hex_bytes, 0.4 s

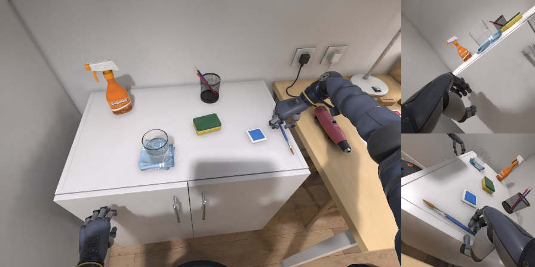R 308 589 509, 0 100 0, -100 0 -7, 10, tips 17 29 106, 18 65 107, 6 43 74, -10 40 66, -22 39 60. L -267 649 181, -9 83 55, 14 56 -82, 31, tips 15 -24 124, 21 -70 125, 4 -70 125, -13 -70 121, -28 -72 109. Camera 1344, 0 77 63, 100 0 0

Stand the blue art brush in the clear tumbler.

7FE8047EB800800800F6E8008407FB8037CC806800800800800800800800800800800800800800800800AE5800800800800800800800800800800800800800800800
